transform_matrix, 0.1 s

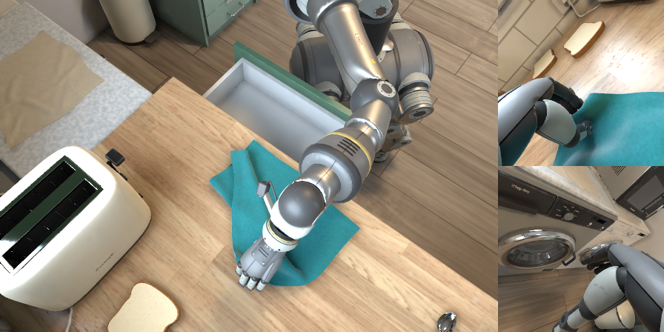R 550 22 910, 0 0 -100, 100 0 0, 81, tips 13 -10 103, 18 89 104, 3 89 105, -11 90 102, -24 88 86. L 484 810 922, 2 2 -100, -77 -64 -3, 11, tips 14 -33 101, 18 -55 104, 3 -57 104, -11 -60 102, -23 -61 92. Camera 481 965 1696, -1 -43 -90, -99 9 -4
right matrix: 0.000 1.000 0.002 0.550 1.000 0.000 0.002 0.022 0.002 0.002 -1.000 0.910; gripper: 0.081; thumb: 0.013 -0.010 0.103; index: 0.018 0.089 0.104; middle: 0.003 0.089 0.105; ring: -0.011 0.090 0.102; little: -0.024 0.088 0.086
left matrix: 0.643 -0.765 0.022 0.484 -0.766 -0.643 0.017 0.810 0.001 -0.028 -1.000 0.922; gripper: 0.011; thumb: 0.014 -0.033 0.101; index: 0.018 -0.055 0.104; middle: 0.003 -0.057 0.104; ring: -0.011 -0.060 0.102; little: -0.023 -0.061 0.092

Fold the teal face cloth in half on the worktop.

right matrix: 0.000 1.000 0.001 0.550 1.000 0.000 0.002 0.023 0.002 0.001 -1.000 0.910
left matrix: 0.643 -0.765 0.028 0.483 -0.766 -0.643 0.022 0.809 0.002 -0.036 -0.999 0.919; gripper: 0.029; thumb: 0.012 -0.016 0.105; index: 0.018 -0.060 0.106; middle: 0.003 -0.058 0.106; ring: -0.011 -0.059 0.102; little: -0.023 -0.060 0.092
